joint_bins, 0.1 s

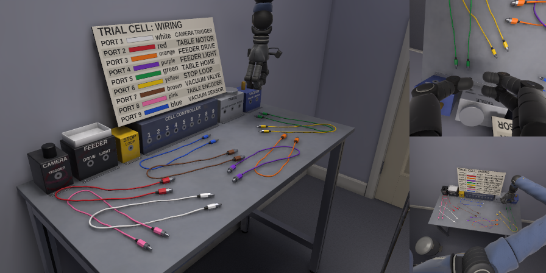R joints 129 79 -148 99 -70 4 28, 588 -717 143, -1 0 -100, 18 98 0, 16, tips 0 -20 158, 15 18 160, -15 18 160. Torso joints 790. Camera 330 552 505, 33 -85 -41, -93 -36 0

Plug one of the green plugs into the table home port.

111 130 143 123 130 126 124 26 128 128 128 128 128 128 128 128 128 130
